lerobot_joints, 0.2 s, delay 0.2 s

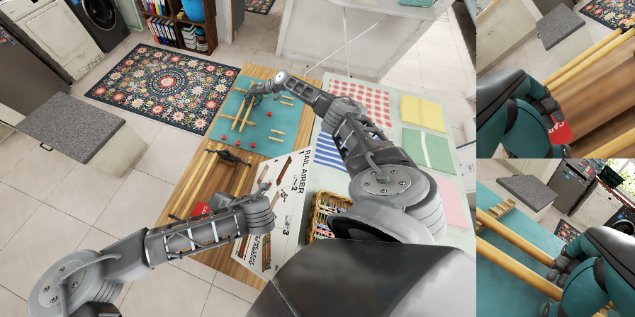R joints 38 58 -43 44 119 -45 -70, 591 -600 894, 16 7 -98, 91 37 17, 28, tips 15 25 124, 23 68 125, 6 68 125, -10 41 66. L joints 75 -2 -104 117 46 -114 137, 296 -82 995, 0 0 -100, -94 -34 0, 28, tips 15 -25 124, 23 -68 125, 6 -68 126, -10 -41 66. Torso joints 446. Base. Camera 201 -45 1588, 28 -31 -91, -74 -67 0
{"right_j1.pos": 37.9, "right_j2.pos": 58.1, "right_j3.pos": -42.8, "right_j4.pos": 44.1, "right_j5.pos": 118.7, "right_j6.pos": -45.3, "right_j7.pos": -70.1, "right_grip.pos": 29, "right_thumb_x.pos": 14.9, "right_thumb_y.pos": 25.0, "right_thumb_z.pos": 124.4, "right_index_x.pos": 23.4, "right_index_y.pos": 68.1, "right_index_z.pos": 125.0, "right_middle_x.pos": 6.4, "right_middle_y.pos": 68.4, "right_middle_z.pos": 125.5, "right_ring_x.pos": -10.0, "right_ring_y.pos": 40.5, "right_ring_z.pos": 66.3, "left_j1.pos": 74.8, "left_j2.pos": -1.6, "left_j3.pos": -103.7, "left_j4.pos": 117.2, "left_j5.pos": 46.2, "left_j6.pos": -114.3, "left_j7.pos": 137.1, "left_grip.pos": 29, "left_thumb_x.pos": 15.0, "left_thumb_y.pos": -25.4, "left_thumb_z.pos": 124.2, "left_index_x.pos": 23.5, "left_index_y.pos": -68.4, "left_index_z.pos": 125.3, "left_middle_x.pos": 6.1, "left_middle_y.pos": -68.4, "left_middle_z.pos": 125.5, "left_ring_x.pos": -9.9, "left_ring_y.pos": -40.5, "left_ring_z.pos": 66.2, "t1.pos": 445.7, "forward.pos": 0.0, "left.pos": 0.0, "turn_left.pos": 0.0}

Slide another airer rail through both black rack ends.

{"right_j1.pos": 38.1, "right_j2.pos": 58.4, "right_j3.pos": -42.8, "right_j4.pos": 44.3, "right_j5.pos": 118.7, "right_j6.pos": -46.0, "right_j7.pos": -70.2, "right_grip.pos": 15, "right_thumb_x.pos": 15.0, "right_thumb_y.pos": 30.3, "right_thumb_z.pos": 124.5, "right_index_x.pos": 23.4, "right_index_y.pos": 63.5, "right_index_z.pos": 125.4, "right_middle_x.pos": 6.4, "right_middle_y.pos": 64.0, "right_middle_z.pos": 125.6, "right_ring_x.pos": -10.1, "right_ring_y.pos": 40.8, "right_ring_z.pos": 65.7, "left_j1.pos": 77.3, "left_j2.pos": 0.2, "left_j3.pos": -100.6, "left_j4.pos": 112.6, "left_j5.pos": 49.5, "left_j6.pos": -101.8, "left_j7.pos": 133.0, "left_grip.pos": 29, "left_thumb_x.pos": 14.7, "left_thumb_y.pos": -24.7, "left_thumb_z.pos": 124.2, "left_index_x.pos": 23.4, "left_index_y.pos": -68.6, "left_index_z.pos": 125.4, "left_middle_x.pos": 6.1, "left_middle_y.pos": -68.3, "left_middle_z.pos": 125.5, "left_ring_x.pos": -9.9, "left_ring_y.pos": -40.5, "left_ring_z.pos": 66.3, "t1.pos": 446.2, "forward.pos": 0.2, "left.pos": 0.1, "turn_left.pos": 0.0}
